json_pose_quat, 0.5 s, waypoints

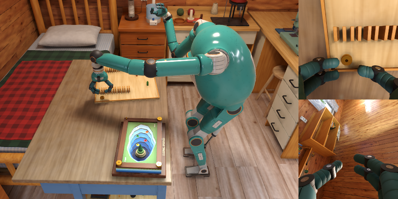R 380 -382 1189, 40 73 56, -88 12 47, 20, tips 0 -20 145, 12 18 147, -12 18 147. L 679 204 889, -1 1 -100, -100 -7 1, 29, tips 0 24 129, 12 -22 130, -12 -22 131. Base. Camera 375 1360 1765, 2 -78 -62, -100 -3 0
{"right": {"position": [0.380, -0.382, 1.189], "rotation": [0.592, -0.110, 0.458, 0.654], "gripper": 0.020, "thumb": [0.000, -0.020, 0.145], "index": [0.012, 0.018, 0.147], "middle": [-0.012, 0.018, 0.147]}, "left": {"position": [0.679, 0.204, 0.889], "rotation": [0.001, 0.730, -0.684, -0.006], "gripper": 0.029, "thumb": [0.000, 0.024, 0.129], "index": [0.012, -0.022, 0.130], "middle": [-0.012, -0.022, 0.131]}, "base": [0.000, 0.000, 0.000]}

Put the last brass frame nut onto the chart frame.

{"right": {"position": [0.381, -0.382, 1.189], "gripper": 0.021}, "left": {"position": [0.681, 0.207, 0.854], "rotation": [0.002, 0.730, -0.684, 0.000], "index": [0.012, -0.023, 0.130]}}
